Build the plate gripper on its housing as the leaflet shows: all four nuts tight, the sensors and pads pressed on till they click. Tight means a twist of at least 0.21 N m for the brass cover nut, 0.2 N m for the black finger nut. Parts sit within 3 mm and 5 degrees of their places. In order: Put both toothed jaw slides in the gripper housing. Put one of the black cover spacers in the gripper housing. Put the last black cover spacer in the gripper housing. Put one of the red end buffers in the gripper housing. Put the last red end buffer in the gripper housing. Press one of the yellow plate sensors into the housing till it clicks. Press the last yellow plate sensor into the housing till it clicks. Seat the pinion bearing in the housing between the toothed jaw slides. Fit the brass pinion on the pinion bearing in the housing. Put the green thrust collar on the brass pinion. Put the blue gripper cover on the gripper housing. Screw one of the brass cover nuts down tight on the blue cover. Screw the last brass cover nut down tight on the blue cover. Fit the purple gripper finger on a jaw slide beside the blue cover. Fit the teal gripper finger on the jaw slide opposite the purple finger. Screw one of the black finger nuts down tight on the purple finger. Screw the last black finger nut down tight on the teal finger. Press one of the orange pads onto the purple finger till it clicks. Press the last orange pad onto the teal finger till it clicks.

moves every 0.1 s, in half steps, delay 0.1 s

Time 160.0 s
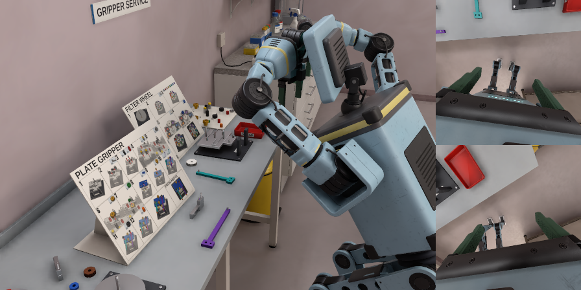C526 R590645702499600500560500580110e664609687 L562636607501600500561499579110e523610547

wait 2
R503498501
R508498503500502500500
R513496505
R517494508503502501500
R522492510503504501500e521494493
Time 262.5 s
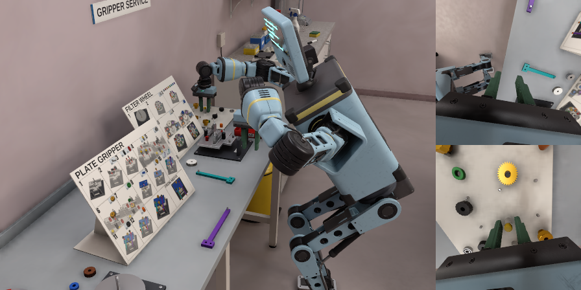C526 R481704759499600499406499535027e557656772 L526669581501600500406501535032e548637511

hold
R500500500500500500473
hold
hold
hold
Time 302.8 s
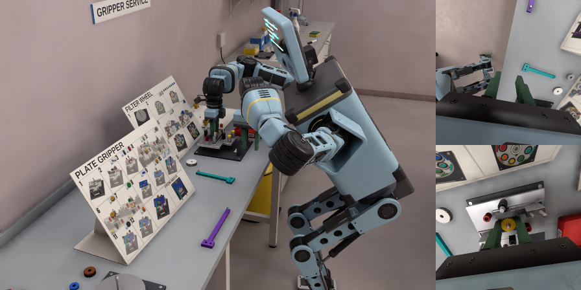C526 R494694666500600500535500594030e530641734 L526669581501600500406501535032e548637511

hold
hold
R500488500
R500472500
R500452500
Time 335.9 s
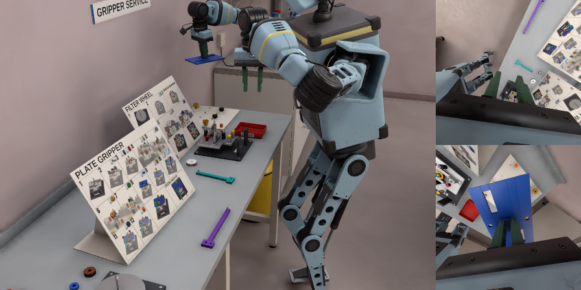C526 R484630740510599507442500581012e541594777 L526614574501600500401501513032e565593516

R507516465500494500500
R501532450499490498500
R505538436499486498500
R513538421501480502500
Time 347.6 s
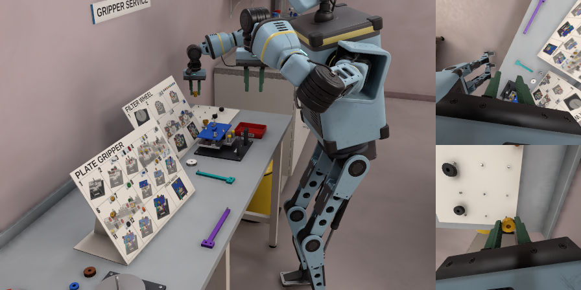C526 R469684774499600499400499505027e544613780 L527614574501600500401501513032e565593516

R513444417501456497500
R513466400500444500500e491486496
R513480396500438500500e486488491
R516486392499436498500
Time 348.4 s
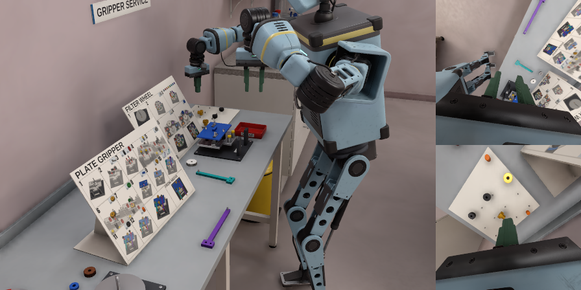C526 R474671740499600500420499440000e541608778 L526614573501600500401501513032e565593516

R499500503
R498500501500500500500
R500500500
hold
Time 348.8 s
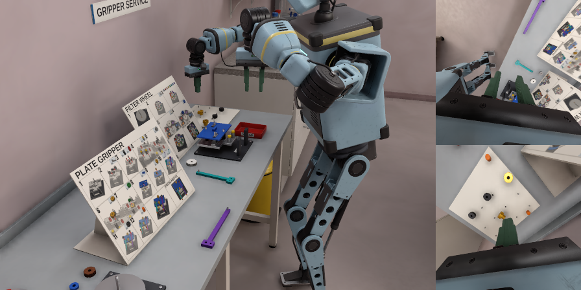C526 R474671741500600500420500440000e541608778 L527614574501600500401501513032e565593516

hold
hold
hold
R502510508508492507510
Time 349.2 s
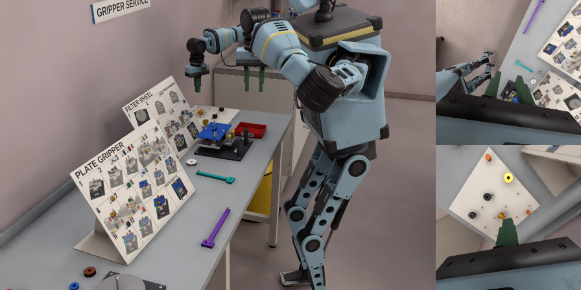C526 R474671741500600500420500440000e541608778 L527614574501600500401500513032e565593516

R504520516519482515520
R504530525527472526500
R503532528534464534518
R504532529536460542500
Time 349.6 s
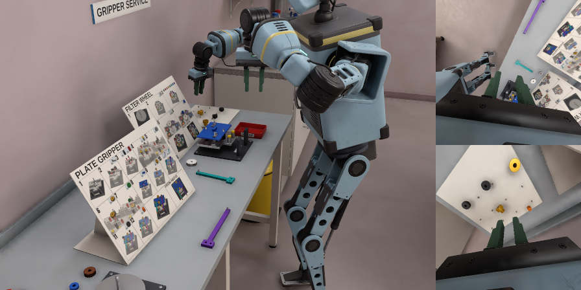C526 R475676745484598515431500428027e544609780 L526614573501600500401501513032e565593516

R500528527535456549510
R499526521530458550500
R499524516523462549500
R499528516519466544500
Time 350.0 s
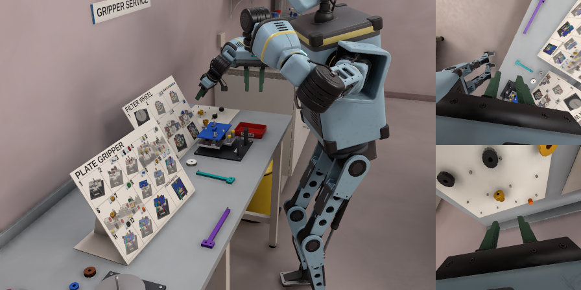C526 R475682750445579526457500410040e554611786 L527614574500600500401500513032e565593516

R501534515513470538500
R503534510508480525500
R502528504503490510503
R500518500
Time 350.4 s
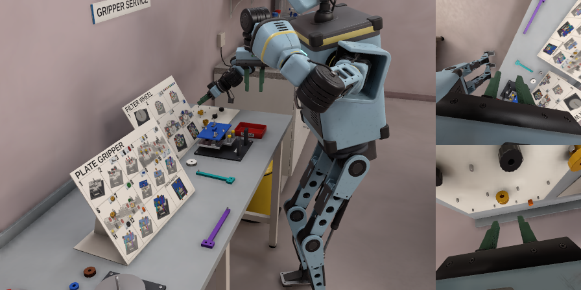C526 R475689752424562520475500403040e562615789 L527614574500600500401500513032e565593516

hold
R501502502
hold
hold
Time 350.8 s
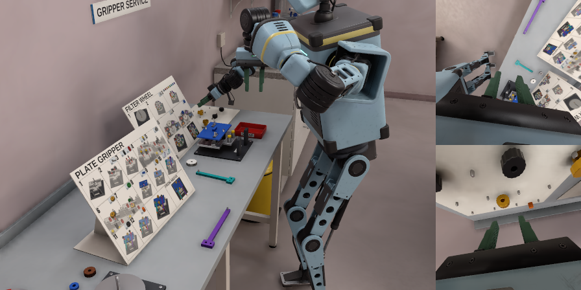C526 R475691753424562519475500403043e561615789 L527614574500600500401500513032e565593516

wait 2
R500510500501502502500
R501522502501504502500
R501532502
R501534502500502500500
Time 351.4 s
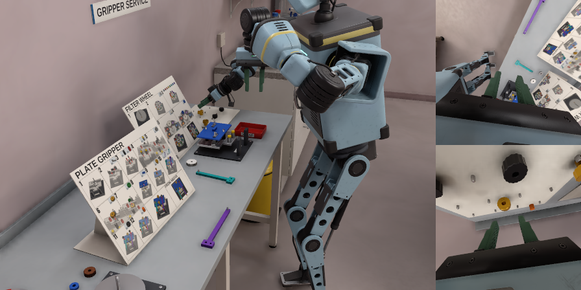C526 R476693753424561521474500403043e560617788 L527614574500600500401500513032e565593516

R500536500
R500534500
R500526500e486508491
R500516500
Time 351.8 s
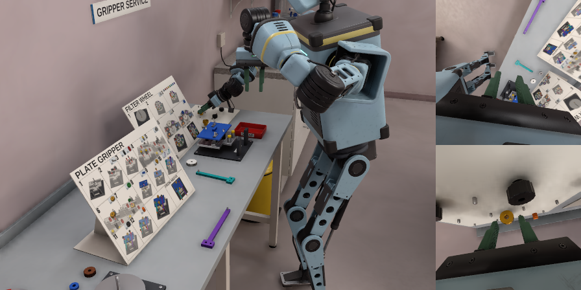C526 R476701753424561521473500404043e558620787 L527614574501600500401500513032e565593516

R500506500
R503504501500500500460
R500500500500500500460
R500500500500500500460
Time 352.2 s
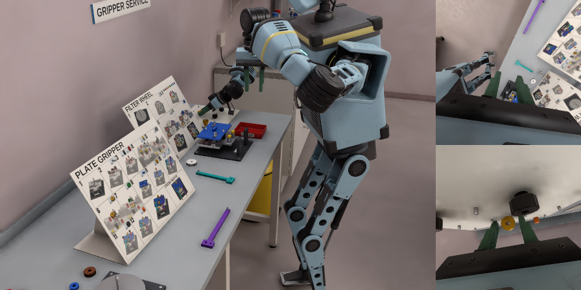C526 R476703753424561521473500404043e556621786 L527614574501600500401501513032e565593516

R499500498500500500471
R500498500
R500486500
R500468500
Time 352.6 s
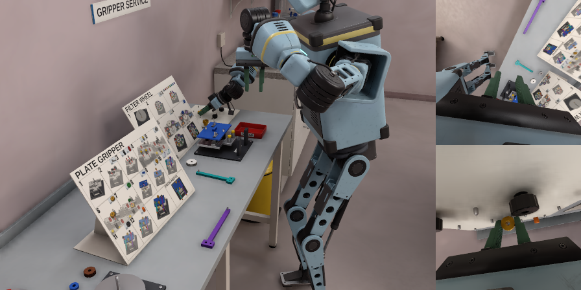C526 R476703753424561521473500404027e556621786 L527614574501600500401501513032e565593516

R500448500
R500434500500502500500
R500432504496514493500
R503440505494528485500
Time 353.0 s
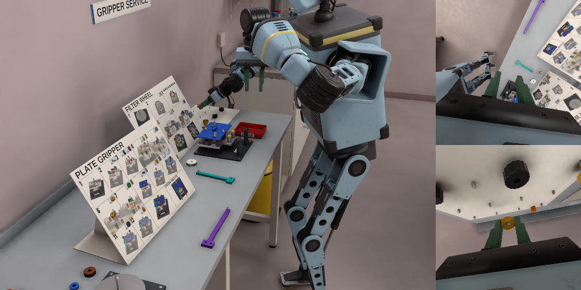C526 R476693753424561522472500404027e560616788 L527614574500600500401500513032e565593516

R505460506489544474500
R507480505483560468500
R509490504478566466500e443492473
R510492502473566469500
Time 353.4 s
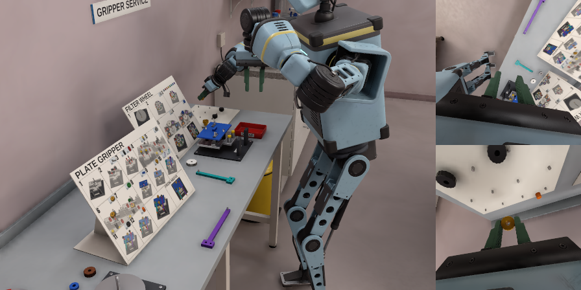C526 R477684754445575537444499417027e555613787 L527614574500600500401500513032e565593516

R508492503470566473500
R504492500468568478500
R501494497464566483500
R498498496462566488500
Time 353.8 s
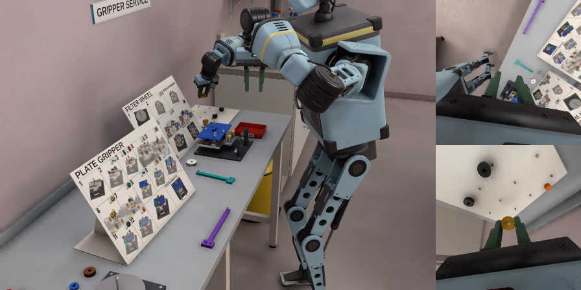C526 R479682755482592536410499456027e547612782 L527613574500600500401500513032e565593516

R496502497462566493500
R494504497461564498500
R491506496461564502500
R489506497461564507500e524498515
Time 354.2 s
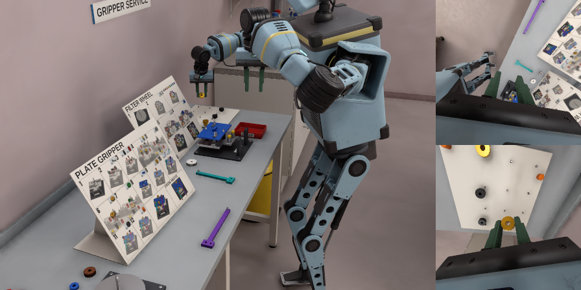C526 R478682754500599511400499504027e546613781 L526614574500600500401500513032e565593516

R488508495462564513500e533496521
R487508496464566517500e542498523
R487510498466564522500
R484508499469564527500
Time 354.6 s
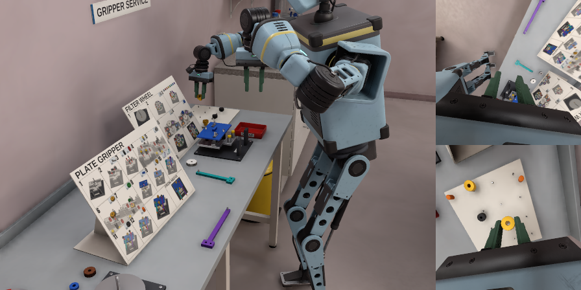C526 R475684753489598484415500552027e552613785 L527614574501600500401501513032e565593516

R484512499473564530500
R485512501478564532500
R488514504484554529500
R490516503489542526500
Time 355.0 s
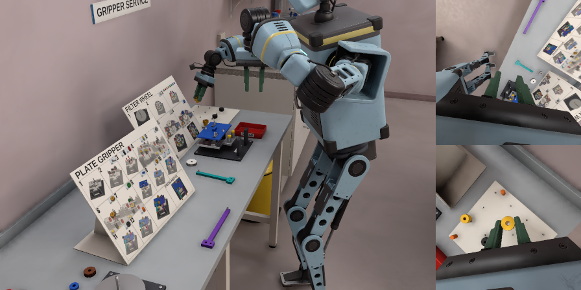C526 R471686753458588477451499587027e563613790 L527614574501600500401501513032e565593516

R492520502491536523500
R496538500493522513500
R500556500
R500550500
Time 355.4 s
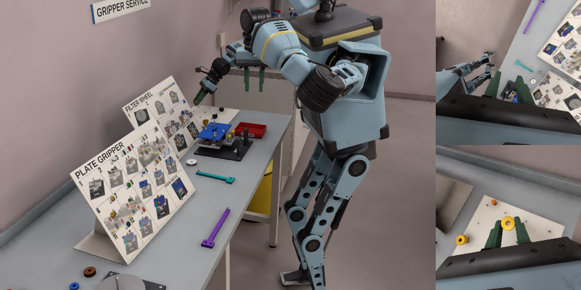C526 R470692754440579485475500597027e565614791 L527614573500600500401500513032e565593516

R500532500
R500514500
hold
hold
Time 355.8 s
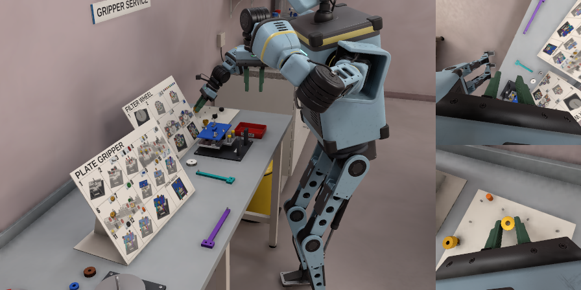C526 R470699754440579485475500597027e563617789 L527614574500600500401500513032e565593516

R500502500
R500506500
R500508500
R501510502
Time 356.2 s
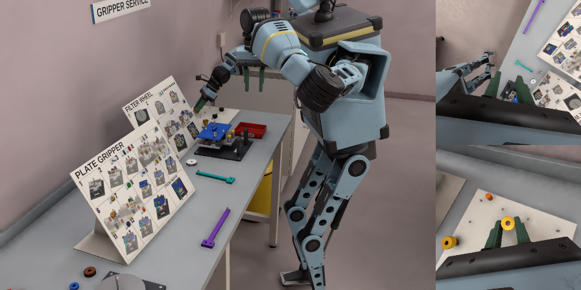C526 R470700754440579485475500597027e563618789 L527614574501600500401501513032e565593516

R503510501
R502510499
R500508500
R500508500
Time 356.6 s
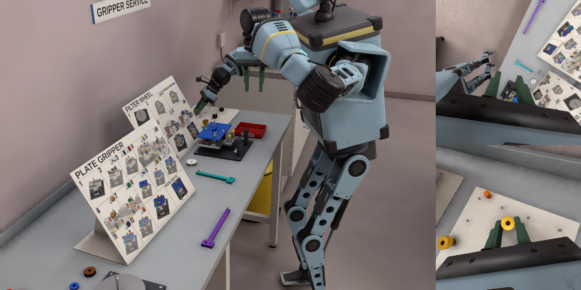C526 R470702754440579485475500597027e562619789 L527614574500600500401500513032e565593516

R500500500
hold
hold
hold
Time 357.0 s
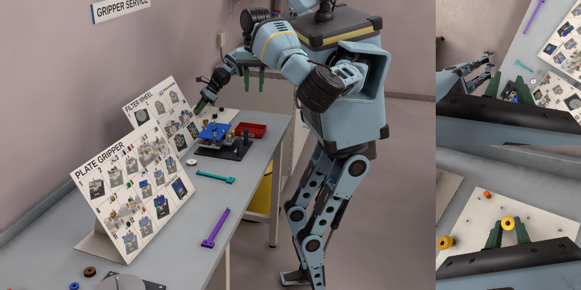C526 R470702754440579485475500597027e562619789 L526614574501600500401501513032e565593516

hold
hold
R500500500500500500516
hold
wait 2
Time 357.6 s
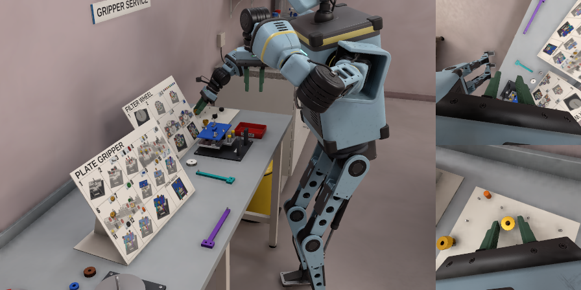C526 R470702754440579485475500597043e562619789 L527614574500600500401500513032e565593516

hold
R500492500
R500478500
R500458500
R500442500
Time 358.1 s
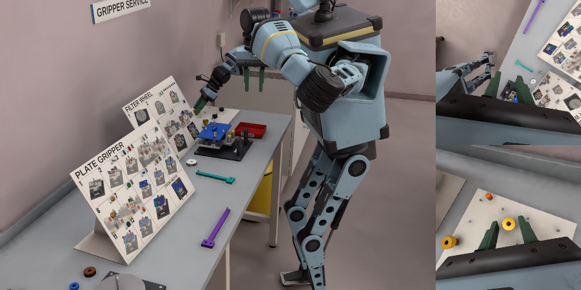C526 R470699754440579485475500597043e563618789 L527614574501600500401501513032e565593516

R502434487503488494500
R511434469507470483500
R517444451510456477500
R522462439516444471500
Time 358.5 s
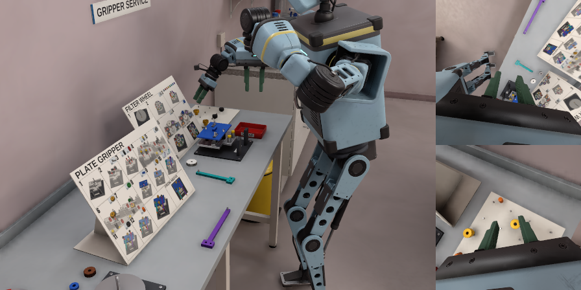C526 R471685750449584480461499592043e565613791 L527614574500600500401500513032e565593516

R527478434522436468500
R526488437525434469500
R524494438526436473497
R522498439531436477497e428506457
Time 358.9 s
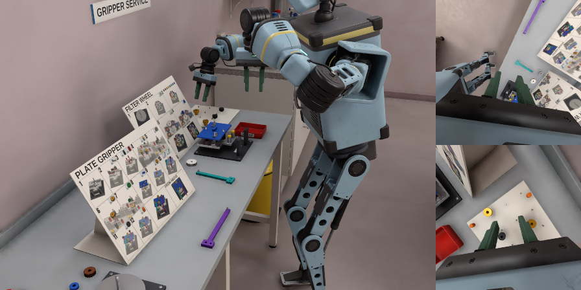C526 R477680736480595478423499564043e555614787 L527614574501600500401501513032e565593516

R522510439534438482500e428506452
R522530439532442488500e433514449
R517548451525456492500
R507558474512480496500
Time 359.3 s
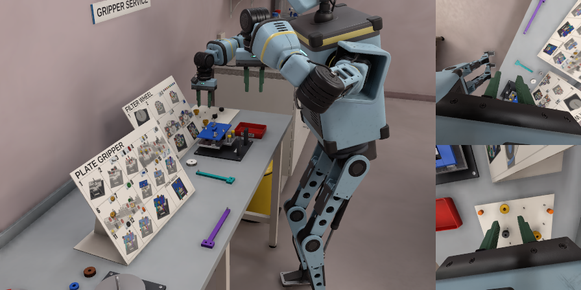C526 R482685722498600497403499523040e540616776 L526614573501600500401501513032e565593516

R503558492
R502540499500500500500
R502522499
hold
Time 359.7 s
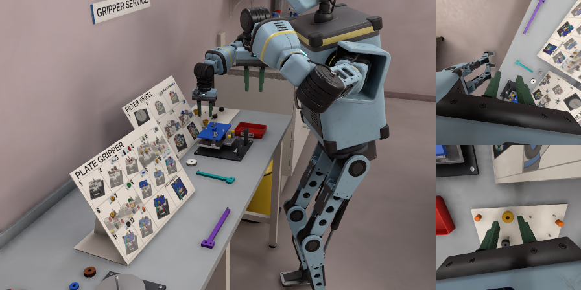C526 R482695720500600500402500518040e536621772 L527613574500600500401500513032e565593516

R500502500
hold
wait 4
R500510500
R500522500
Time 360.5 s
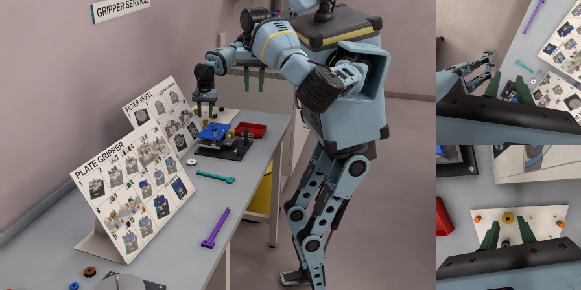C526 R482695720499600500402499518040e536621772 L527614574501600500401501513032e565593516

R500530500
R500530500
R502524499
R500514500
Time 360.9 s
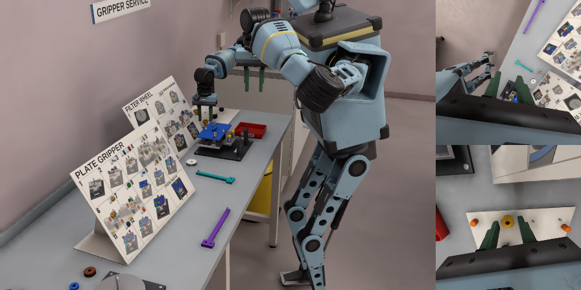C526 R482701720500600500402500518040e536624771 L527614574501600500401501513032e565593516

R500506500
R500502500500500500461
hold
hold
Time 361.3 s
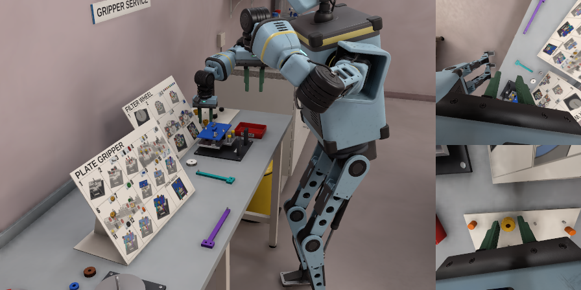C526 R483703720500600500402500518032e536625771 L527614574500600500401500513032e565593516

hold
R500496500
R500484500
R500468500
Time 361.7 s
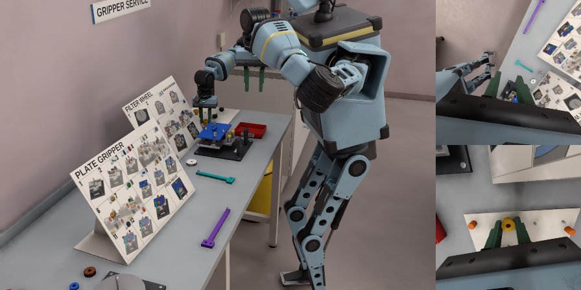C526 R483703720500600500402500518027e536625771 L527614574501600500401501513032e565593516

R500446500
R500428500500498500500e503466510
R499412498500492500500e501460511
R499404494500480500500e499462507
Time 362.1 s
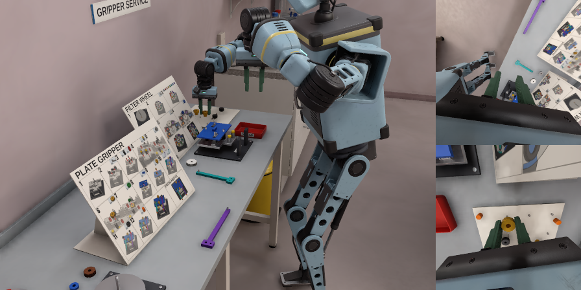C526 R482689720499600500401499517027e537620773 L527613574500600500401500513032e565593516

R502420478502456499500e489472497
R499436460500434500500
R502462447501424497500
R502476443500422500500
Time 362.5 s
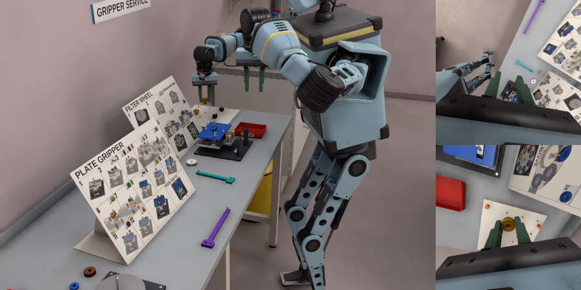C526 R483673714499600500402499479027e535613772 L527614574501600500401501513032e565593516

R502486443500424500500
R501490445500424500500
R501492445500424500500e471492466
R503494444500424500500
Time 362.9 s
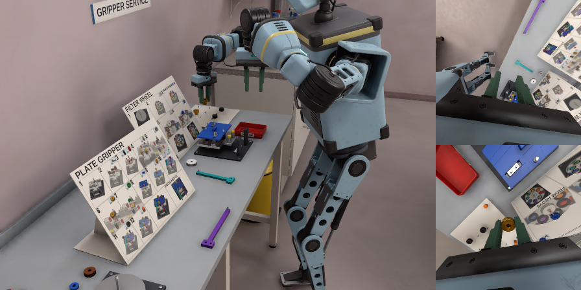C526 R483670702500600500431500428027e528613765 L527614574501600500401501513032e565593516

R502496443500422500500
R502498443500422500500
R503496440498424501500
R502498436498424501500
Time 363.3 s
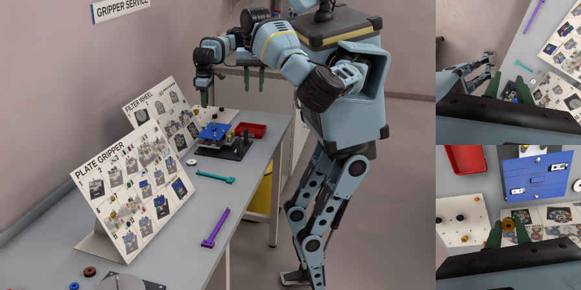C526 R484669689500600500483500401027e522612757 L527614574501600500401501513032e565593516

R502506427500428500500e470498443
R502518422500440500500e471502436
R502534436498464501500
R503550458
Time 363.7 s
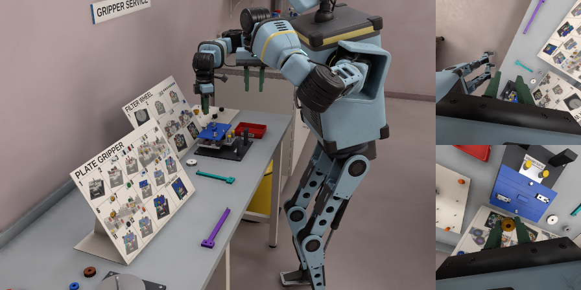C526 R484672673500600500532500405027e516613745 L527614573500600500401500513032e565593516

R501544481
R500528496
R500514500
hold
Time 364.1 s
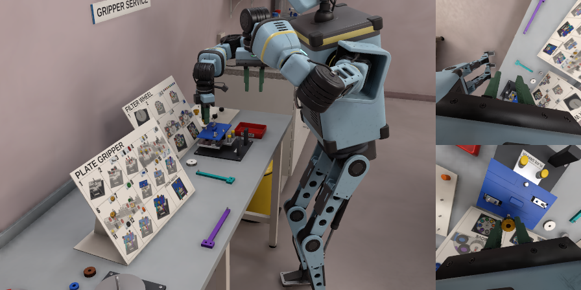C526 R484680669499600499533500406027e515617740 L527614574500600500401501513032e565593516

hold
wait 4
R500502500
R500506500502500499500
R500508500
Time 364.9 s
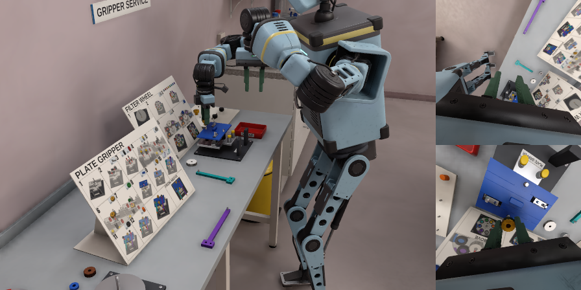C526 R484681669499600500533500406027e515618740 L527614574501600500401500513032e565593516

R502508499
R500508500
R500508500
R500508500
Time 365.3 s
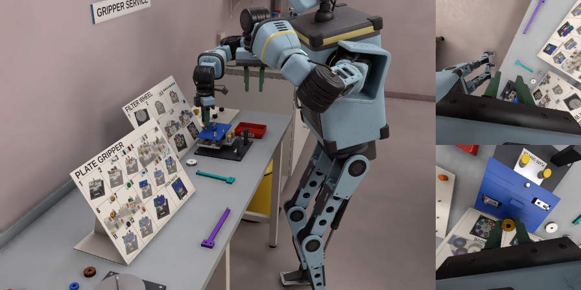C526 R484683669500600500533500406027e515619739 L527614574501600500401501513032e565593516

R500508500
R500508500
R500508500
R501508502
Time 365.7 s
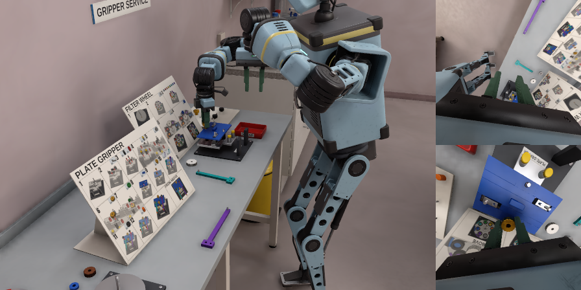C526 R484684669500600500533500406027e515620739 L527614574500600500401500513032e565593516

R500500500
hold
hold
hold
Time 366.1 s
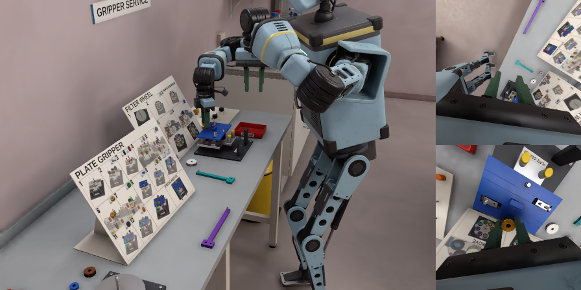C526 R484684669500600500533500406027e515620739 L526614574501600500401501513032e565593516

hold
hold
R501500502500546500500
R501500502500592500500
R501500502500608500500
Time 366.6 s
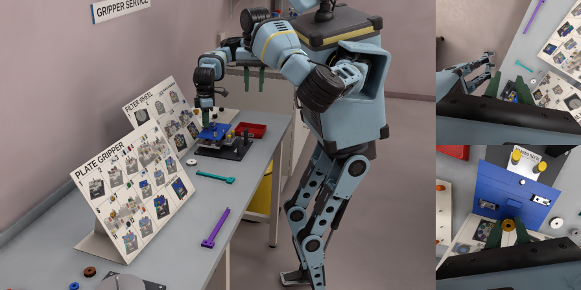C526 R484684669500600500510500400027e515620739 L526614573501600500401501513032e565593516

R501500502500612500500e502508499
R501500502502612499500
R501500502500610500500
R501500502500610500500
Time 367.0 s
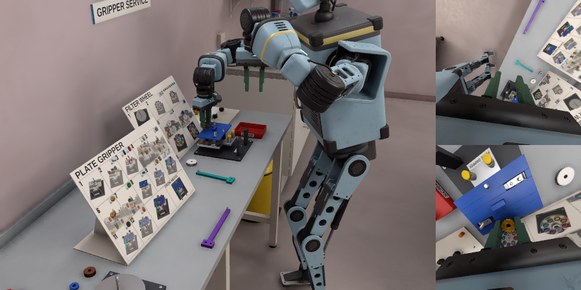C526 R484684669500600500432500426027e516623739 L527614573500600500401500513032e565593516

R501500502502612499500e501508497
R500500500500612500500
R500500500500610500500
R500500500500610500500
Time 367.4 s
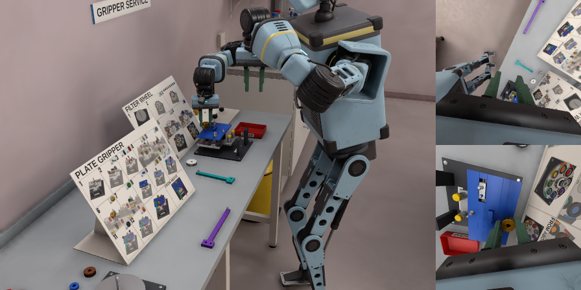C526 R484684669499600500400499502027e516626739 L527614574501600500401501513032e565593516

R500500500500610500500e504510498
R500500500500610500500
R500500500500612500500
R499500503500612500500
